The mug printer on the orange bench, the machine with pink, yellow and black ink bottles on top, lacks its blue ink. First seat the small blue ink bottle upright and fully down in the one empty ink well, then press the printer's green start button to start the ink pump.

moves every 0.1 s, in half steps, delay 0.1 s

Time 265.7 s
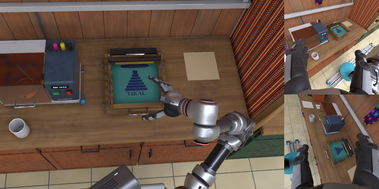C565 R519746365431558544523460589126t500425645i523574647m500574647r477574647e613779351 L372747313549549572583498444126t500576645i523426647m500426647r477426647e340794236

hold
B500496495
B500487483
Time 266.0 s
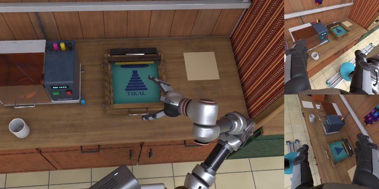C565 R519746365431558544523460589126t500425645i523574647m500574647r477574647e613779351 L372747314549549572583498444126t500576645i523426647m500426647r477426647e340794236

B500475468
B501462453
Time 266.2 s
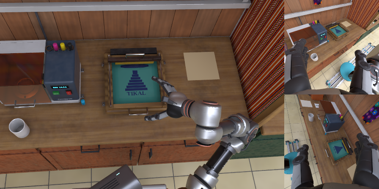C565 R524746364433558546526460588126t500425645i523574647m500574647r477574647e617779349 L376747317552549570581498442126t500576645i523426647m500426647r477426647e342794240

B502453441
B504447434
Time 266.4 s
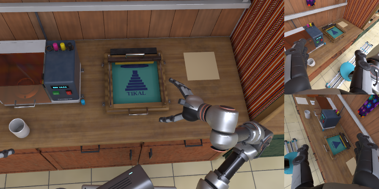C565 R542746362437558551533460586126t500425645i523574647m500574647r477574647e630779341 L390747327557549566576498435126t500576645i523426647m500426647r477426647e349794251

B508445431
B511447432
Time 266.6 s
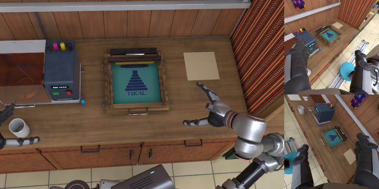C565 R566746359442558558542460582126t500425645i523574647m500574647r477574647e649779328 L412747340563549560569499428126t500576645i523426647m500426647r477426647e360794267

B512452438
B512460447
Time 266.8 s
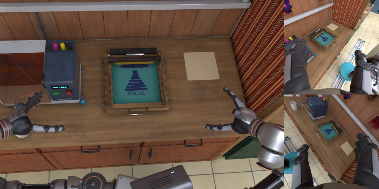C565 R588746354448558563550460577126t500425645i523574647m500574647r477574647e668779315 L433747352569549553561498421126t500576645i523426647m500426647r477426647e374794285

B510470460
B507482475
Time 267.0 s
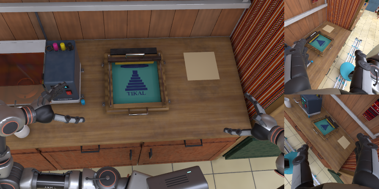C565 R604746350453557567556461573126t500425645i523574647m500574647r477574647e682779303 L449747360573550547555499417126t500576645i523426647m500426647r477426647e386794298

hold
hold
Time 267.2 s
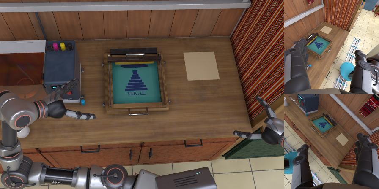C565 R611746348455557568558461571126t500425645i523574647m500574647r477574647e689779297 L456746362574550545553499415126t500576645i523426647m500426647r477426647e393794305

hold
hold
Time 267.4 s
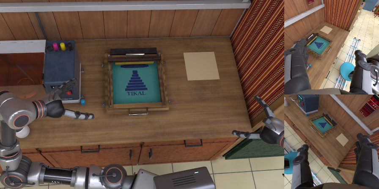C565 R608746349455558568557460572126t500425645i523574647m500574647r477574647e689779297 L453747362574549545553498415126t500576645i523426647m500426647r477426647e393794305

hold
hold
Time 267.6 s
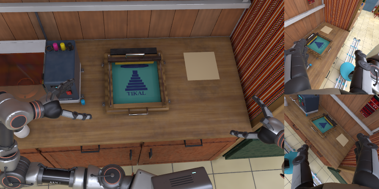C565 R608746349455558568557460572126t500425645i523574647m500574647r477574647e688779297 L453747362574549545553498415126t500576645i523426647m500426647r477426647e393794305

hold
hold
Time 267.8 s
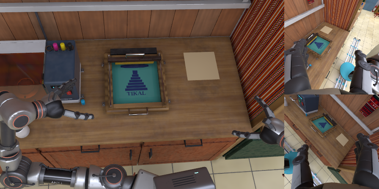C565 R609746349455558568558460572126t500425645i523574647m500574647r477574647e688779297 L454747362574549545553499415126t500576645i523426647m500426647r477426647e393794305

hold
hold
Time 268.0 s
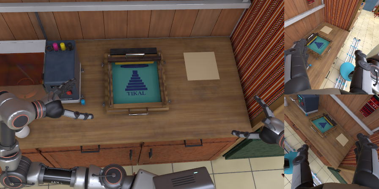C565 R608746349455558568557460572126t500425645i523574647m500574647r477574647e688779297 L454747362574549545553498415126t500576645i523426647m500426647r477426647e393794305

hold
Li500495498r500495498
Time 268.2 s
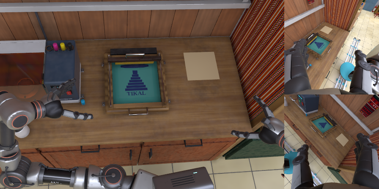C565 R609746349455558568558460572126t500425645i523574647m500574647r477574647e688779297 L454747362574549545553498415126t500576645i523426647m500426647r477426647e393794305

Li500485492r500485492
Li500483491r500483491
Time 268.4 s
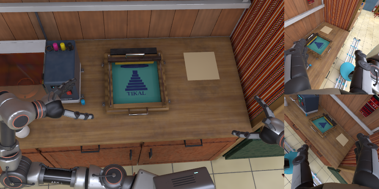C565 R609746349455558568558460572126t500425645i523574647m500574647r477574647e688779297 L454747362574549545553498415126t500576645i523424646m500426647r477424646e393794305

Li500477486r500477486
hold
